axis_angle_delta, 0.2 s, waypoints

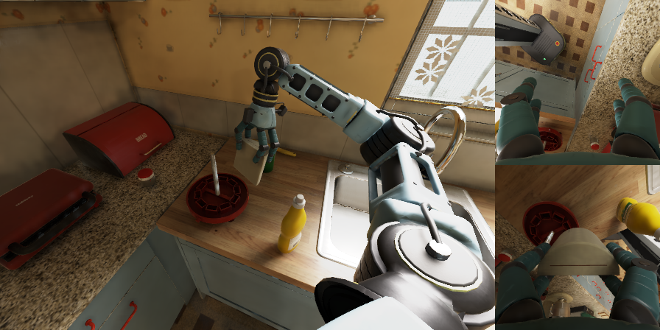R 459 -351 1179, 2 22 -97, -100 1 -2, 77, tips 19 -45 131, 19 48 131, -19 35 131, -19 -38 132. L 348 232 1185, 0 0 -100, 71 71 0, 112, tips 19 66 131, 19 -66 131, -19 -66 131, -19 66 131. Base. Head -39 40. Camera 119 -55 1501, 60 -49 -64, -63 -78 0

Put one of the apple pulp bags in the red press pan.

right position: 6.7 -2.7 -2.5; rotation: -0.21 -0.02 0.98 13.3; gripper: 6.2; thumb: -0.1 1.4 0.0; index: 0.3 -2.3 -0.1; middle: 0.4 0.2 0.0; ring: 0.2 -0.1 0.0
left position: 0.0 0.0 0.0; rotation: -0.28 0.96 0.05 0.1
base: 0.1 0.0 0.0
